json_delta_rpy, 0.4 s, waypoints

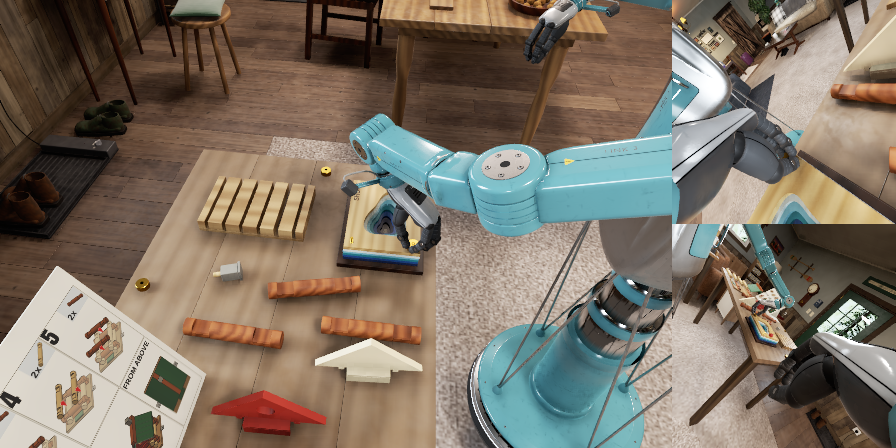R 340 -413 204, 17 30 -94, 47 81 34, 12, tips 16 33 125, 21 60 126, 4 60 125. L 458 183 71, 0 1 -100, 99 -14 0, 3, tips 20 -39 123, 24 -53 123, 7 -61 126. Base. Camera 354 795 748, 27 -64 -72, -92 -40 1

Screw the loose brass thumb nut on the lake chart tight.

{"right": {"position": {"x": 0.3, "y": -0.3, "z": -0.3}, "thumb": {"thumb_x": 0.2, "thumb_y": 0.5, "thumb_z": -0.4}, "index": {"index_x": 0.0, "index_y": 0.4, "index_z": 0.0}, "middle": {"middle_x": 0.2, "middle_y": -0.1, "middle_z": 0.2}}, "left": {"position": {"x": 0.0, "y": -3.5, "z": -0.6}, "rotation": {"roll": -0.4, "pitch": 0.0, "yaw": -8.6}, "grip": 0.00, "thumb": {"thumb_x": -1.6, "thumb_y": -17.1, "thumb_z": -6.8}, "index": {"index_x": -2.7, "index_y": 7.2, "index_z": -2.7}, "middle": {"middle_x": -1.0, "middle_y": 15.8, "middle_z": -7.4}}, "base": {"forward": -0.1, "left": -0.1, "turn_left": 0.0}}
